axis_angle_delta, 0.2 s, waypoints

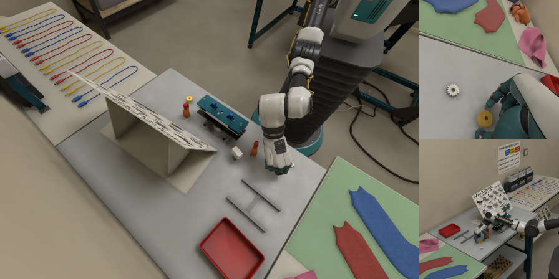R 712 -103 21, 0 1 -100, 71 71 0, 23, tips 15 21 124, 15 73 125, 7 44 65, -10 42 58, -22 41 52. Base. Camera 1039 -203 630, -45 -20 -87, -44 90 2

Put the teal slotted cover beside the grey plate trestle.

position: -0.1 -0.7 3.6; rotation: 0.01 0.02 -1.00 4.5; gripper: 2.8; thumb: 0.0 -0.3 0.0; index: 0.0 0.2 0.0; middle: -0.1 0.0 0.6; ring: 0.0 -0.2 0.6; little: 0.1 -0.2 0.6
base: 0.0 0.0 0.0
